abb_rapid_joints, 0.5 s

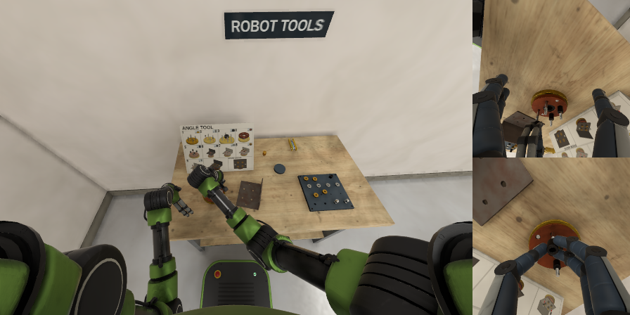R joints -46 21 84 -41 -100 -102, 491 101 85, 0 0 -100, -75 66 0, 6, tips 0 -13 145, 12 12 145, -12 8 146. L joints 12 -17 129 -1 -70 -156, 427 262 97, 13 -22 -97, 86 50 0, 126, tips 0 75 145, 12 -74 147, -12 -74 147. Torso joints 667. Base. Head 0 52. Camera 108 2 847, 62 0 -78, 0 -100 0
T_ROB_R: MoveAbsJ [-45.9,21.2,84.4,-40.8,-99.8,-102.1], vmax, fine, tool0;
T_ROB_R: g_MoveTo 5.7;
T_ROB_R: Set_thumb [0.0,-12.8,144.8];
T_ROB_R: Set_index [11.5,11.8,145.2];
T_ROB_R: Set_middle [-11.5,8.2,146.1];
T_ROB_L: MoveAbsJ [12.2,-16.6,128.8,-0.6,-69.8,-156.4], vmax, fine, tool0;
T_ROB_L: g_MoveTo 126.1;
T_ROB_L: Set_thumb [0.0,75.2,145.4];
T_ROB_L: Set_index [11.5,-74.1,146.5];
T_ROB_L: Set_middle [-11.5,-74.1,146.5];
Set_torso [667.2];
Set_base [0.0,0.0,0.0];
Set_head [0.0,51.6];

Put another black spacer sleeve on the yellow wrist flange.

T_ROB_R: MoveAbsJ [-45.9,20.9,83.0,-40.6,-98.6,-101.1], vmax, fine, tool0;
T_ROB_R: g_MoveTo 0.0;
T_ROB_R: Set_thumb [0.0,-0.4,139.4];
T_ROB_R: Set_index [11.5,0.2,140.3];
T_ROB_R: Set_middle [-11.5,-0.5,142.1];
T_ROB_L: MoveAbsJ [12.2,-16.5,128.8,-0.6,-69.8,-156.4], vmax, fine, tool0;
